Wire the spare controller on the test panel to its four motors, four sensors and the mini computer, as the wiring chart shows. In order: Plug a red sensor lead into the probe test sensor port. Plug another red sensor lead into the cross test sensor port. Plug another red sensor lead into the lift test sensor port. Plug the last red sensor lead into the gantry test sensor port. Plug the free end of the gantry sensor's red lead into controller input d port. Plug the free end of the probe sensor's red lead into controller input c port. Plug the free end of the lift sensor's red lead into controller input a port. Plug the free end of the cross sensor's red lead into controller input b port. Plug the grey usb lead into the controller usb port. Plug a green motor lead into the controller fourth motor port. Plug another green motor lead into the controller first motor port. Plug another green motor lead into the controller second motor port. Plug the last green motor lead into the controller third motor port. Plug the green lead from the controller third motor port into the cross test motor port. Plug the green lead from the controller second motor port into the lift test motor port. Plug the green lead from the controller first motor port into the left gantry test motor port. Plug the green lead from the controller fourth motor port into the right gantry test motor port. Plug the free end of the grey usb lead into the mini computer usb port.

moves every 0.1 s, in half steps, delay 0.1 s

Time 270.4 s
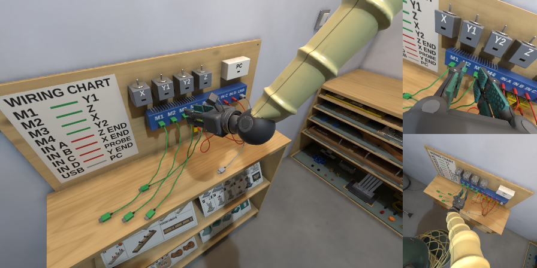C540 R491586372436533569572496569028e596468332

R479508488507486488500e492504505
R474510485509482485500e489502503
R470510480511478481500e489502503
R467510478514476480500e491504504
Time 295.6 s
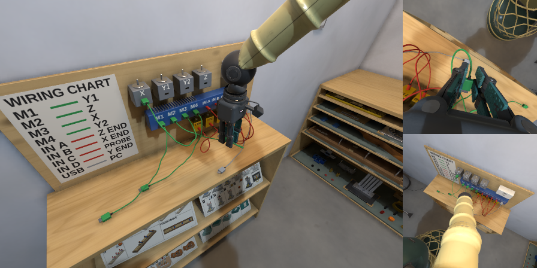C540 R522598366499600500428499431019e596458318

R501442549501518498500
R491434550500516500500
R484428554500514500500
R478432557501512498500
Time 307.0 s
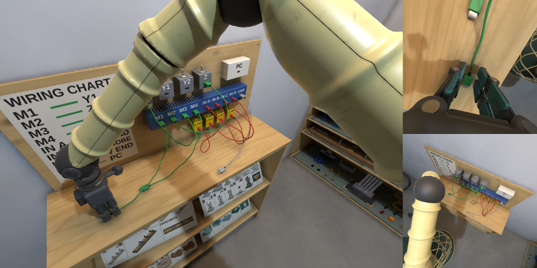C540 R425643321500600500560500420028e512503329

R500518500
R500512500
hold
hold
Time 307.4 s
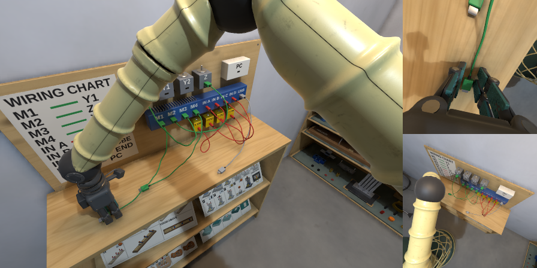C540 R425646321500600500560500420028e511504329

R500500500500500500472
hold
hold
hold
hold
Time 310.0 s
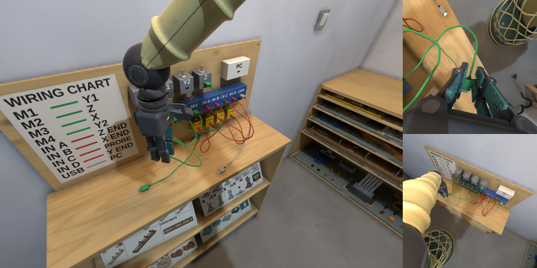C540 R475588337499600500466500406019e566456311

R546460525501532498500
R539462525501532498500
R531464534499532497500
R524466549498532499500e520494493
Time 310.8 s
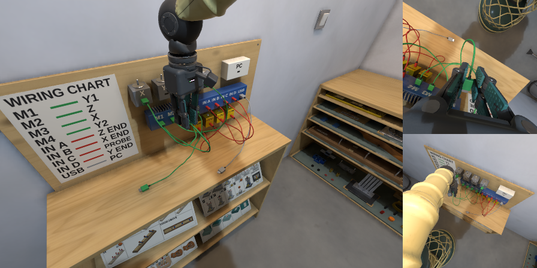C540 R486574358500600499424500435019e574452306

R469494568502522501500
R461496570502516501500
R464498560500510500500
R471500541502506501500
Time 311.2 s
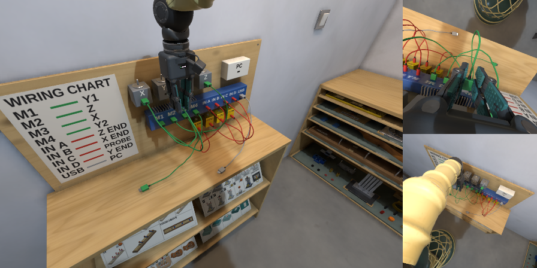C540 R480573371500600500417500444019e565457312

R484500519
R495498504
R500498500500500500500
hold
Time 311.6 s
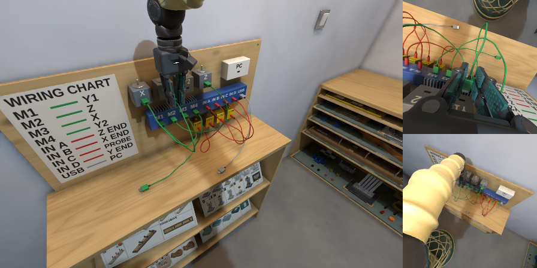C540 R477573375500600500416500446019e563458313

hold
hold
R496500502
R492500509
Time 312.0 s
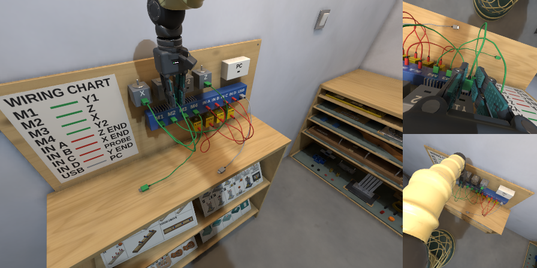C540 R477573375500600500416500446019e563458313

R488500516
R487500518
R491500515
R494502510
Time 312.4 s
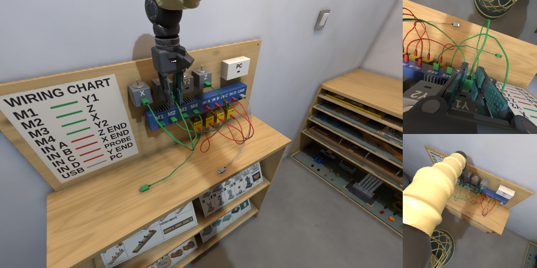C540 R475573379500600500416500446019e561460315

R497500505
hold
hold
hold
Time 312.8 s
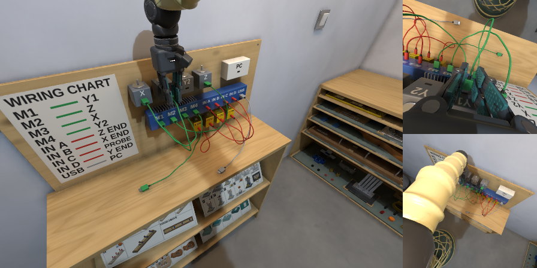C540 R474573380500600500416500446019e560461316

R497500501
R496500502
R496498502
R496498502
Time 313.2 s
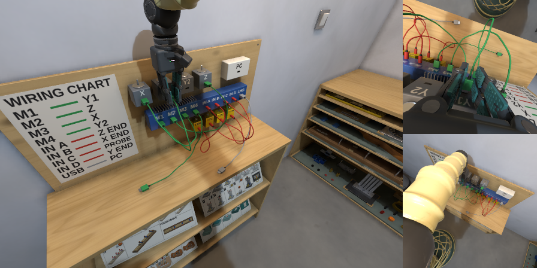C540 R474573380500600500416500446019e560461316

R495500504
R494500506
hold
R495500504
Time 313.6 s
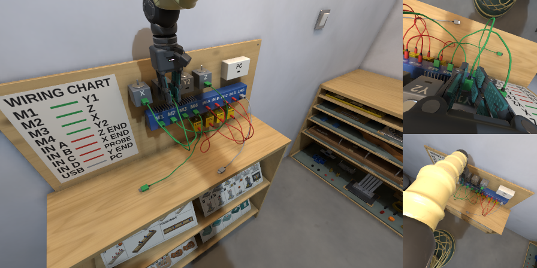C540 R473573381500600500416500446019e559462316

hold
R495500504
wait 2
R494500506
R493500508502500501500
R492500509
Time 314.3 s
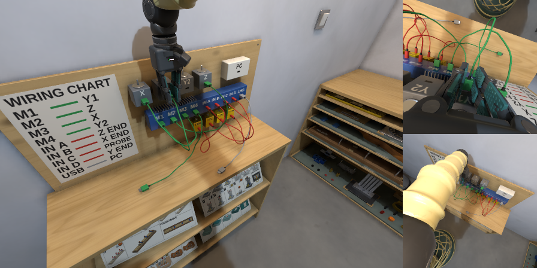C540 R473573381501600499416500446019e559462317

R491500511
R490500513
R491500511
R491500511
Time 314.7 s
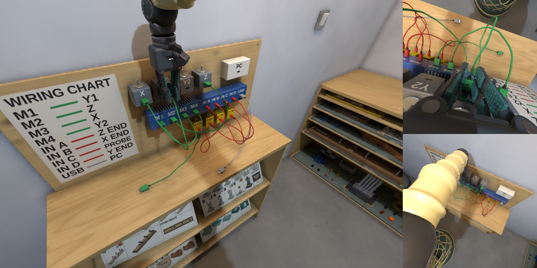C540 R473573382501600499416500446019e558463317

hold
hold
R492500509
R496502507
R498502503
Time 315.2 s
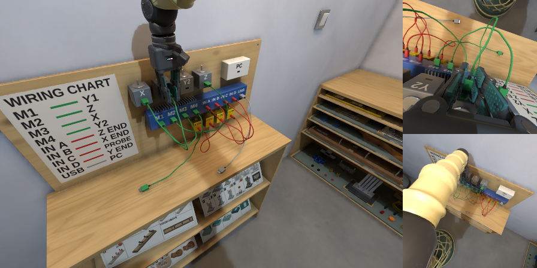C540 R473573382501600499416500446019e558463317

R500500500e509498501
R501500498
R502500497
hold
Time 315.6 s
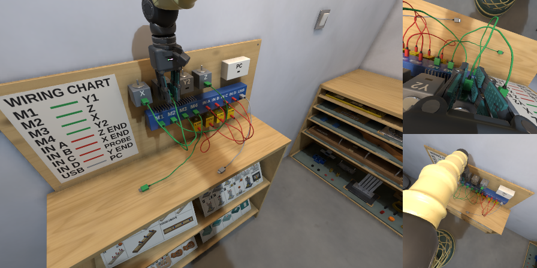C540 R473573382500600501416500446019e559462317

R502500497
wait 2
R502500497498500499514
R502500497498500499513
hold
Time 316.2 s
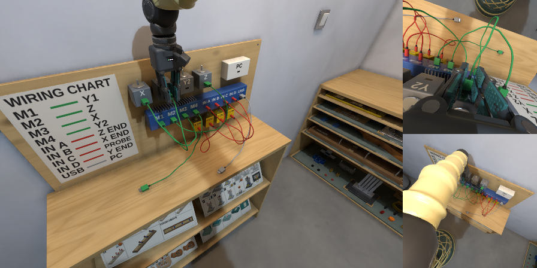C540 R473573382500600500416500446032e559462317

hold
R499498497
R502492492
R507486488
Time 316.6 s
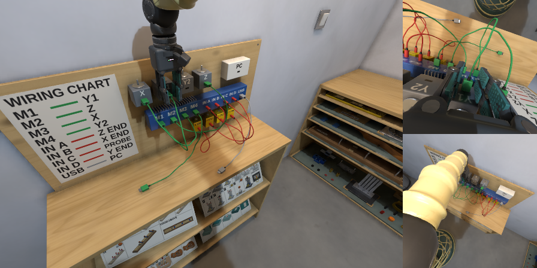C540 R473573381500600500416500446032e560462317

R509480485
R510480483
R511482481
R510484483
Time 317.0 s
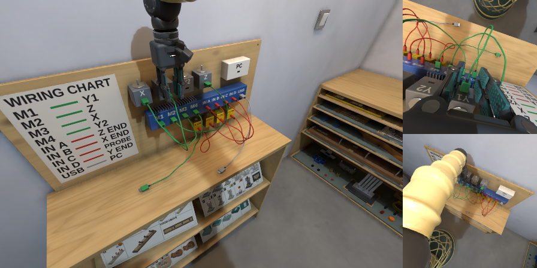C540 R475569377500600500416500446032e563459313

R507486488
R504492493
hold
hold
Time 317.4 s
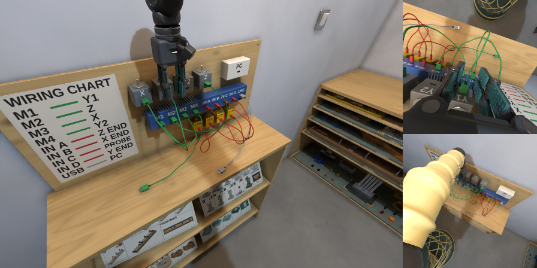C540 R476567376500600500416500446032e564457312

R489498479500492500496
R476494458500482500500
R463492441500474500500
R455492434500468500500
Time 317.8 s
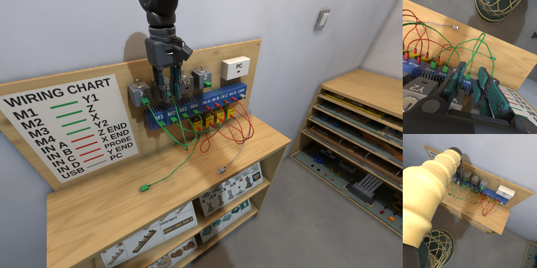C540 R470566366500600500425500434028e563456309

R453496437500466500500
R453498442500466500500e486504501
R454500447500466500500e486508508
R457504456500466500500
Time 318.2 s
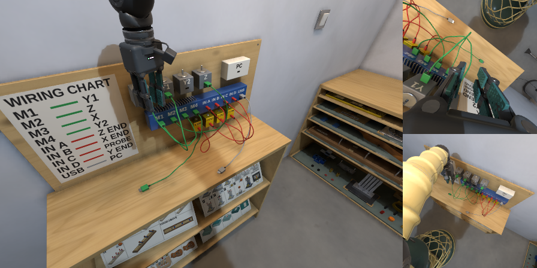C540 R460565354500600501445501417028e560457309

R456512460500466500500
R454520464497466501500
R453530465497468501500
R457542467500468500500
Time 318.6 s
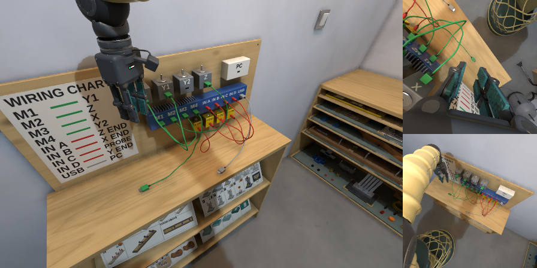C540 R451570347500600500465500406028e554460312

R458552468502466501500
R458558468499466502500
R466564475499466502500
R475570480500466500500
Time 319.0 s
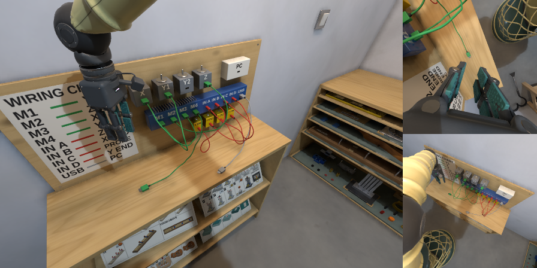C540 R442584340500600500494500400028e545467316

R483572485500466500500e474538536
R491570492499466502500
R497576501499466502500
R501584505500466500500
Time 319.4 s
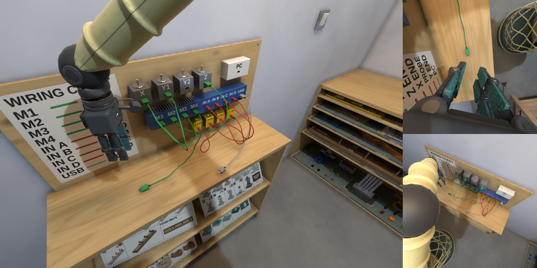C540 R440601339500600500519500402028e539475324

R502590508502468501500
R506594510501468503500
R510594511499466502500
R513592513500468500500e486554543
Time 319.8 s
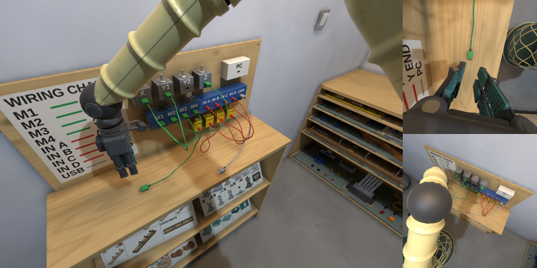C540 R441622342500600500544500410028e535486333

R524586519500476500500
R537576524502484501500
R540558523502490501500
R529538517
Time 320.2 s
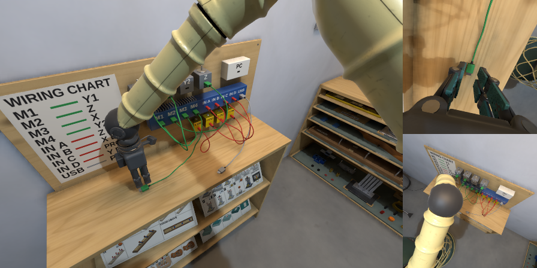C540 R448636346500600500553500415028e534495340

R514520511500498500500
R505506503
hold
hold
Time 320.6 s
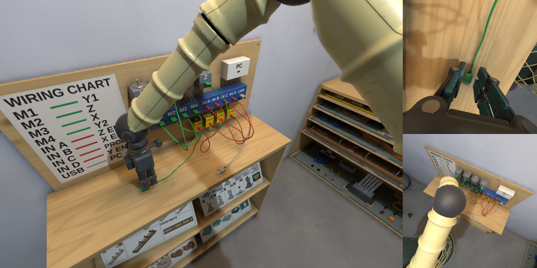C540 R450638347500600500554500416028e535496341

R499506497
R499512497
R499518497
R498522499
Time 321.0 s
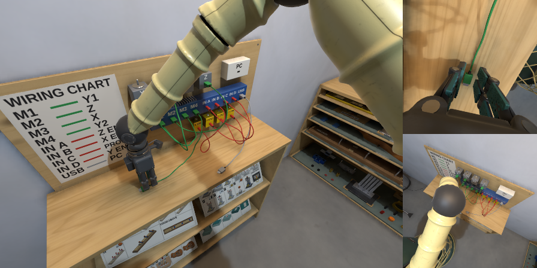C540 R450642347500600500554500416028e534497341

R501522498
R501520498
R500516500
R500512500
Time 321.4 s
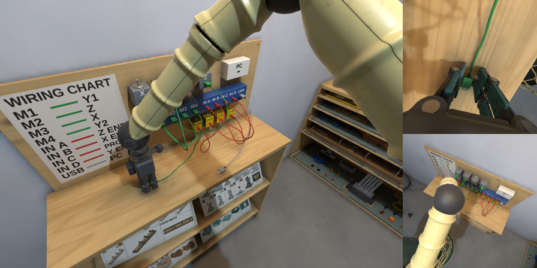C540 R450646347500600500554500416028e531500342

hold
hold
R500502500500500500490
R500502500500500500490
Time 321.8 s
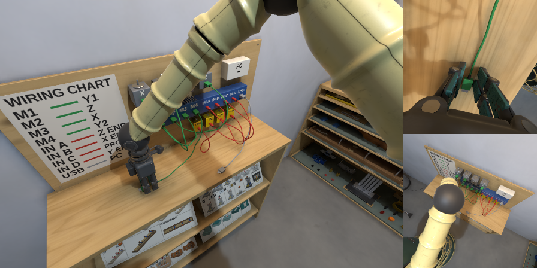C540 R450646347500600500554500416027e531500342

R500502500500500500490
R498502499500500500490
R498502499500500500490
R498502499500500500490
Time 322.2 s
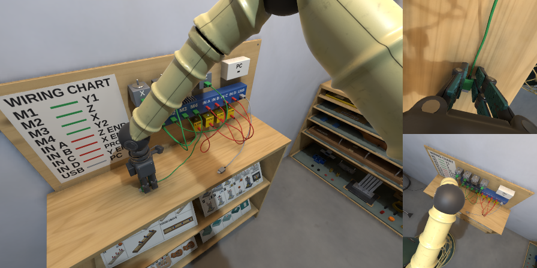C540 R450646347500600500554500416019e531500342

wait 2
R503480490e509486496
R506458482e519470488
R514452476500510500500e518458478
R522462471500522500500e514458473
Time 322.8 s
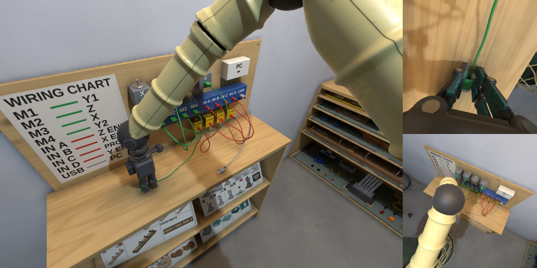C540 R451640344500600500553500415019e534494339

R524472468500528500500e508458470
R527480467501532498500e503460467
R531482467499532497500e502462466
R531484467498532499500
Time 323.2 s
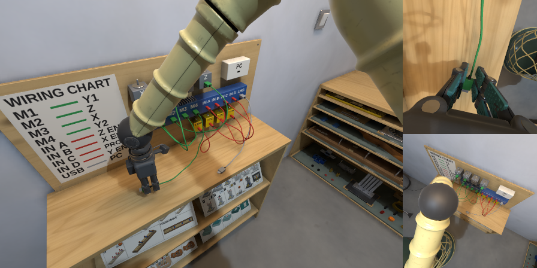C540 R457634336500600501531500405019e535485331

R533484468500532500500
R534482469500532500500
R545478471500530500500
R560476477498530499500
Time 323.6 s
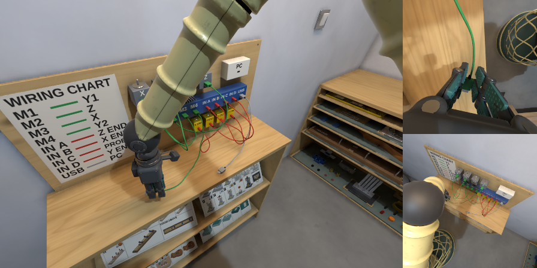C540 R464631330500600501509501400019e536475322

R580474487498530499500
R595472493498530499500
R597472502500530500500
R592470513501530498500
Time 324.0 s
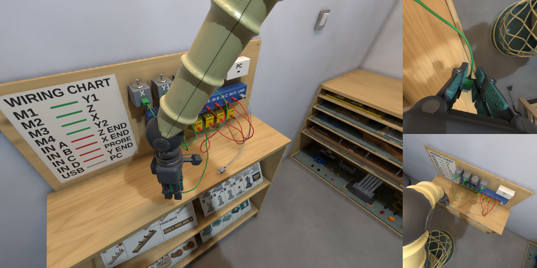C540 R482625328499600500486500401019e548465315

R579468524499530497500e569468490
R568464534498530499500e572474496
R565458543498532499500e572474492
R563452547501532498500e573474487
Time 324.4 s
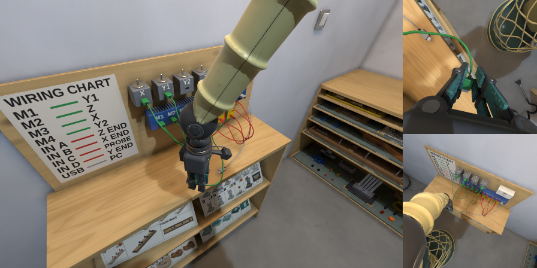C540 R501617334499600500461499408019e564458313

R557446553501532498500
R551444556501532498500
R537442555501532498500
R522442550501532498500
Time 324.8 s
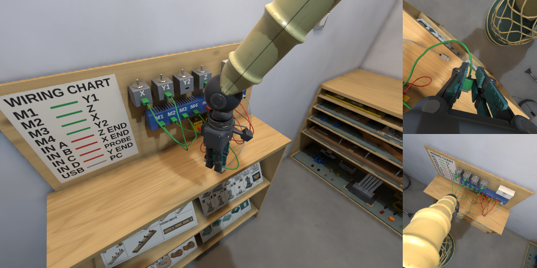C540 R512604346499600500439500420019e579453309

R506442545501528498500
R493440543501524498500
R486434547500520500500
R476430553500518500500
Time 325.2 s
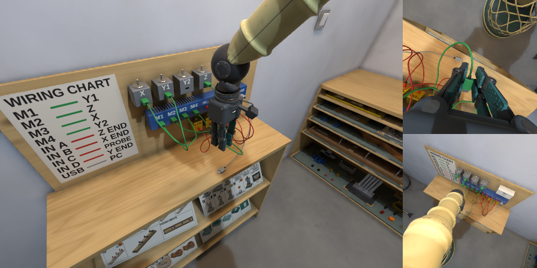C540 R512591356500600500425500433019e583451304

R469432561500516500500
R462438564500516500500e488506509
R458452563500516500500e477510519
R457466565500512500500e467514525
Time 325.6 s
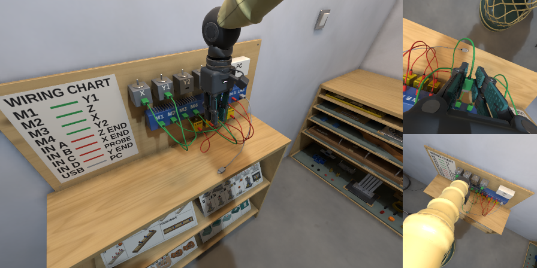C540 R505577369500600500418500443019e581451306

R453476567500508500500e463520531
R452484565e463526534
R461492554503500499500e468522530
R473496538e478516522
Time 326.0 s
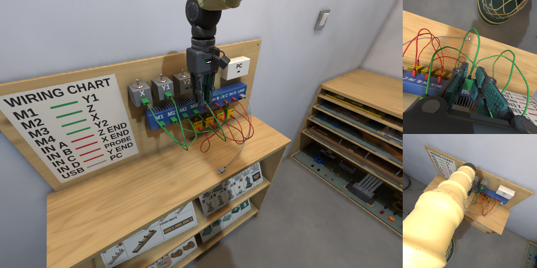C540 R496574383501600499416500446019e573457313

R487498518e489508510
Re496502502
hold
hold
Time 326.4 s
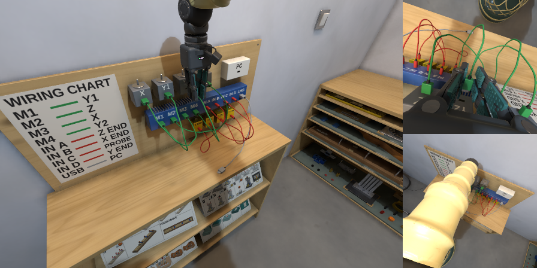C540 R494573386500600500416500446019e572457315

hold
R496500507
R493500512
R487500518
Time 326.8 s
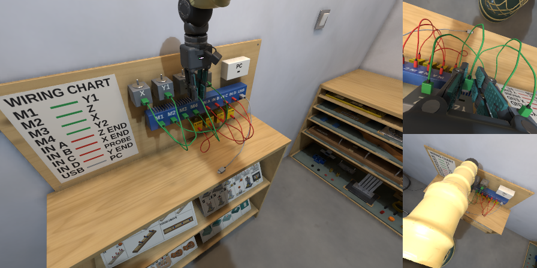C540 R493573387500600500416500446019e571458316

R486498520
R488498516
R491500511
hold
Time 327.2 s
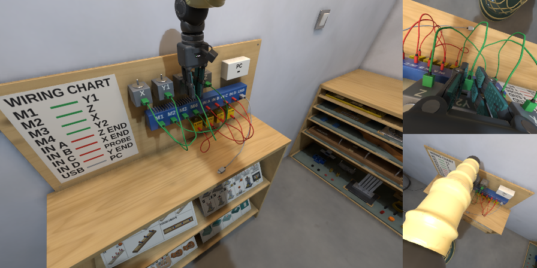C540 R491573391500600500416500446019e569460318

hold
hold
R499498502499500502500
R498498503
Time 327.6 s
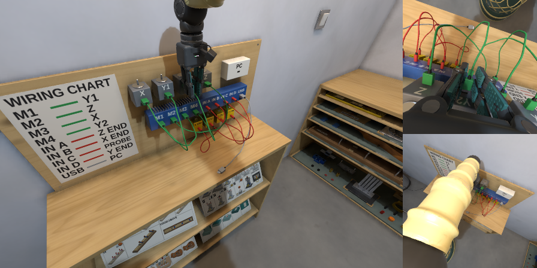C540 R491573391500600500416500446019e569460318

R497498505
R496498507
R496498507
R497498505
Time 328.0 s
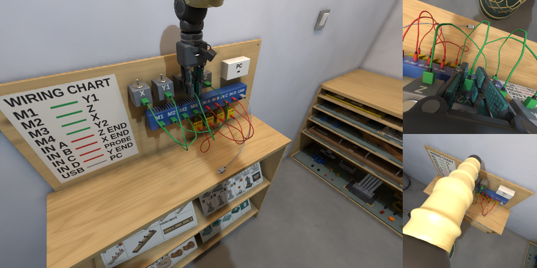C540 R490573392500600499416499446019e569461319

hold
hold
R497498505
R496498507
R494498510
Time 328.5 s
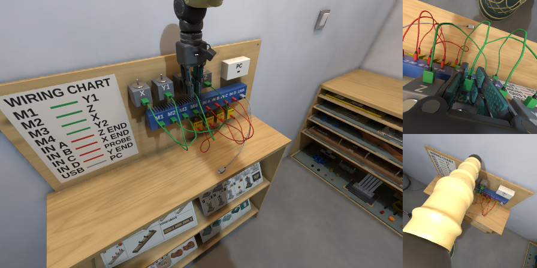C540 R490573392500600499416499446019e569461320

R491500511
R490500513
R493498512
R494498510
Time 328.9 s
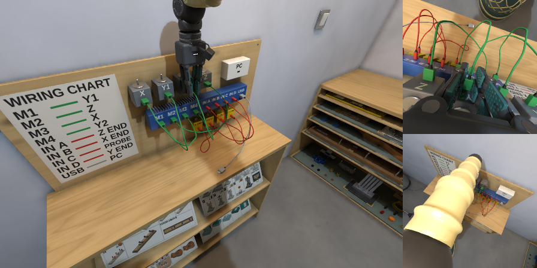C540 R489573393500600499416499446019e568462320

R493498512
hold
hold
R494500510
R496500507
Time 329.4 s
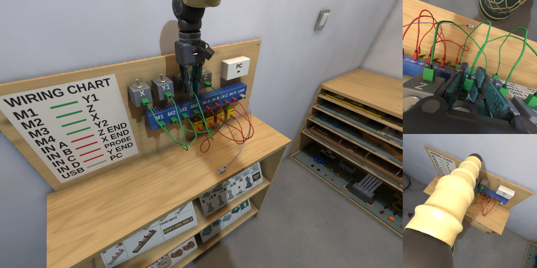C540 R489573393500600498416499446019e568462321

R498500503
R500498500
R502498497
hold
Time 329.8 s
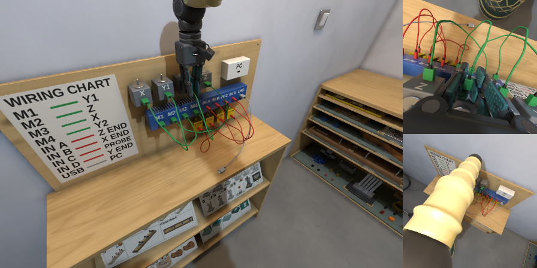C540 R489573393500600500416499446019e568461320

R502498497
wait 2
R502498497500500500515
R502498497500500500513
R502498497
